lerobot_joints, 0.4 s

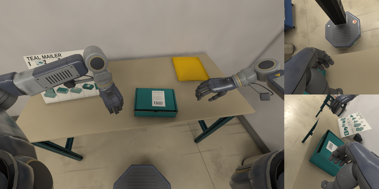R joints 74 84 -92 76 -46 83 88, 443 -315 1027, 5 21 -98, 3 98 21, 50, tips 15 14 124, 21 79 125, 4 79 125, -13 80 122, -28 82 109. L joints 41 89 -85 104 99 -94 -83, 406 156 1041, 39 26 -88, 74 48 47, 60, tips 15 -9 124, 21 -84 126, 4 -85 126, -13 -84 121, -28 -87 110. Torso joints 637. Base. Head 0 52. Camera 109 -1 1492, 61 0 -79, 0 -100 0
{"right_j1.pos": 73.7, "right_j2.pos": 83.7, "right_j3.pos": -92.3, "right_j4.pos": 75.8, "right_j5.pos": -46.3, "right_j6.pos": 82.6, "right_j7.pos": 88.3, "right_grip.pos": 52, "right_thumb_x.pos": 14.7, "right_thumb_y.pos": 14.4, "right_thumb_z.pos": 124.3, "right_index_x.pos": 21.0, "right_index_y.pos": 79.0, "right_index_z.pos": 125.5, "right_middle_x.pos": 3.9, "right_middle_y.pos": 79.0, "right_middle_z.pos": 125.1, "right_ring_x.pos": -12.6, "right_ring_y.pos": 79.9, "right_ring_z.pos": 121.7, "right_little_x.pos": -27.7, "right_little_y.pos": 82.1, "right_little_z.pos": 109.5, "left_j1.pos": 40.7, "left_j2.pos": 88.7, "left_j3.pos": -84.5, "left_j4.pos": 103.5, "left_j5.pos": 98.8, "left_j6.pos": -94.5, "left_j7.pos": -83.2, "left_grip.pos": 63, "left_thumb_x.pos": 14.7, "left_thumb_y.pos": -9.3, "left_thumb_z.pos": 124.4, "left_index_x.pos": 21.1, "left_index_y.pos": -84.0, "left_index_z.pos": 125.8, "left_middle_x.pos": 4.1, "left_middle_y.pos": -84.7, "left_middle_z.pos": 125.8, "left_ring_x.pos": -12.6, "left_ring_y.pos": -84.4, "left_ring_z.pos": 121.3, "left_little_x.pos": -27.5, "left_little_y.pos": -87.3, "left_little_z.pos": 109.6, "t1.pos": 637.4, "forward.pos": 0.0, "left.pos": 0.0, "turn_left.pos": 0.0, "pan.pos": 0.0, "tilt.pos": 52.0}

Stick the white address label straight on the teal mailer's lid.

{"done": true}
